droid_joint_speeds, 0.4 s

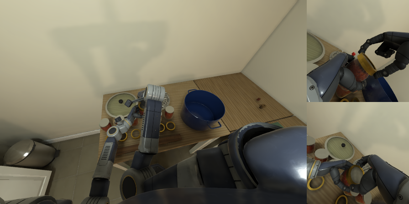R joints 102 -54 -105 110 -39 -81 -29, 470 -45 247, 0 0 -100, 98 20 0, 63, tips 15 8 124, 24 86 126, 7 87 126, -10 43 56, -22 42 51. L joints -7 1 -7 82 95 -39 -11, 471 -64 188, 0 -100 -7, -100 0 0, 52, tips 15 -11 124, 21 -79 125, 4 -77 125, -13 -79 121, -28 -83 109. Torso joints 689. Base. Camera 106 -17 743, 60 -14 -79, -23 -97 0

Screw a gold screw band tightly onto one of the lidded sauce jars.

[-0.20, -0.05, 0.00, -0.12, -0.63, 0.26, 0.99, 0.50, 0.000, 0.000, 0.000, 0.000, 0.000, 0.000, 0.000, 0.000, 0.000, 0.000, 0.000, 0.000, 0.000, 0.000, 0.000, 0.00, 0.00, 0.00, -0.01, 0.01, 0.00, -0.02, 0.61, 0.000, 0.000, 0.000, 0.000, 0.000, 0.000, 0.000, 0.000, 0.000, 0.000, 0.000, 0.000, 0.000, 0.000, 0.000, 0.003, 0.000, 0.000, 0.000]
